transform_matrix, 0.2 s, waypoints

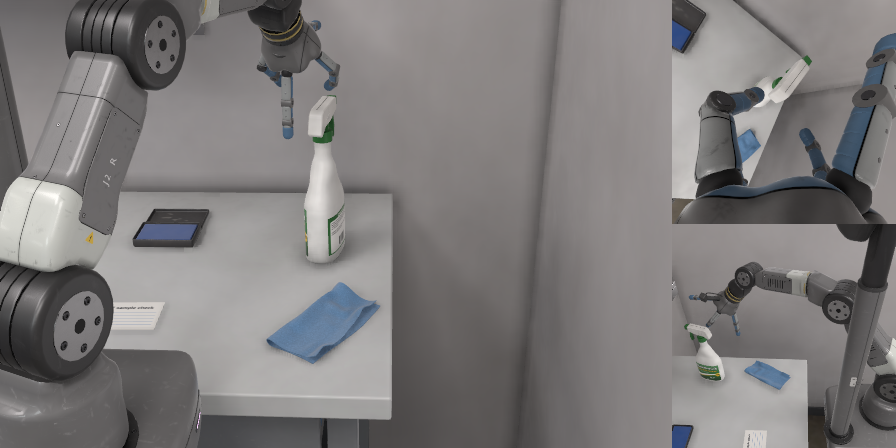R 215 564 327, 13 63 -77, 98 -21 -1, 60, tips 0 -37 123, 96 0 109, 0 36 123, -96 0 109. Camera 348 -607 675, -7 89 -45, 100 7 -2
matrix: 0.166 0.978 0.125 0.215 0.750 -0.208 0.628 0.564 0.641 -0.011 -0.768 0.327; gripper: 0.060; thumb: 0.000 -0.037 0.123; index: 0.096 0.000 0.109; middle: 0.000 0.036 0.123; ring: -0.096 0.000 0.109

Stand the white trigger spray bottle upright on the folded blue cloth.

matrix: 0.167 0.978 0.125 0.219 0.750 -0.208 0.627 0.583 0.640 -0.011 -0.769 0.303; middle: 0.000 0.037 0.123
